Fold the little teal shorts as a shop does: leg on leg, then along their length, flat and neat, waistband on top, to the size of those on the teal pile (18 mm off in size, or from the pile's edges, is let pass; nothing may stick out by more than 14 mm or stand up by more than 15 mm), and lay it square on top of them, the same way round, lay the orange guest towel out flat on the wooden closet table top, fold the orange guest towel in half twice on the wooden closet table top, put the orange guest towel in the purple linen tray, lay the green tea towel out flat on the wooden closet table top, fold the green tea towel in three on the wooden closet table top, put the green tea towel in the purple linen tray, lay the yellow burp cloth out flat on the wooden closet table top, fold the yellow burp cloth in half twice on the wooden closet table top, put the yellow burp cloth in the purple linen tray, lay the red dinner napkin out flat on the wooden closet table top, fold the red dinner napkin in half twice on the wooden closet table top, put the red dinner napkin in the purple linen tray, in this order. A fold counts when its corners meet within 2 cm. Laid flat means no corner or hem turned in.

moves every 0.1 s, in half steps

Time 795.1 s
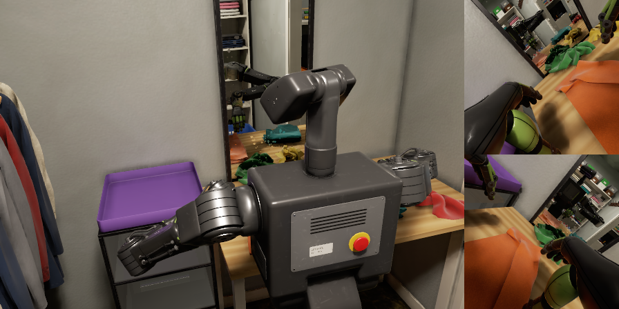C523 R544670530485594530458466584089t514494624i521599625m504599625r487600622l473598606e639626494 L490670523501594534497534406090t515506625i521400626m504401626r487401621l472401605e430651436

hold
B497499500
B487497500
B473495500
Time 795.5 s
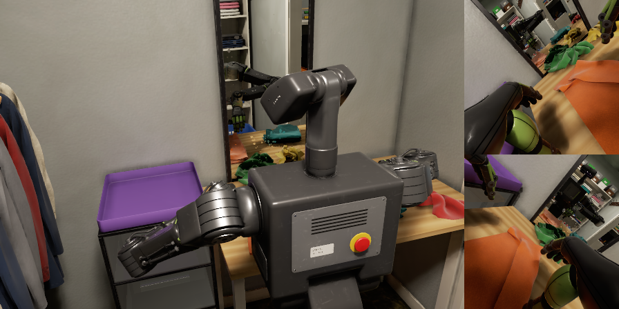C523 R545671528485594530458467584089t514494624i521599625m504599625r487600622l473598606e640625492 L491671521501594534497534406090t515505625i521400626m504401626r487401621l472401605e431651434

B459493499
B449490499
B443488499
B440488500
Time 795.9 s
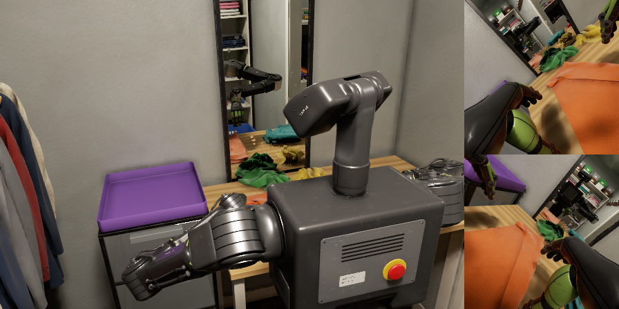C523 R556670506485594531458466584089t514494624i521599625m504599625r487600622l473598606e649625472 L501670499501594534497534406090t515505625i521400626m504401626r487401621l472401605e439651415

B441489500
B447490499
B456491499
B466493500
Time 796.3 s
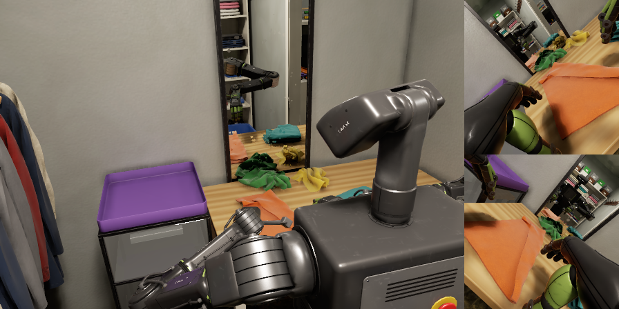C523 R564670485485594531459466584089t514494624i521599625m504599625r487600622l473598606e658626451 L510670479501594534497534406090t515505625i521400626m504401626r487401621l472401605e449651394

L498500504 B480496500
hold
hold
hold
